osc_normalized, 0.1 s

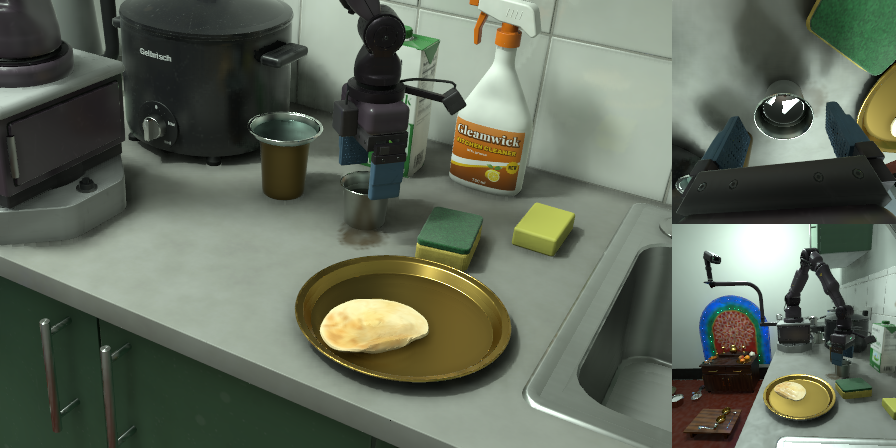R 380 200 73, 0 0 -100, 77 -64 0, 90. Camera 806 -708 552, -40 78 -49, 87 49 6

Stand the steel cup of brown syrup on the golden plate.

[0.000, 0.002, -0.063, 0.000, 0.000, 0.000, -0.90]
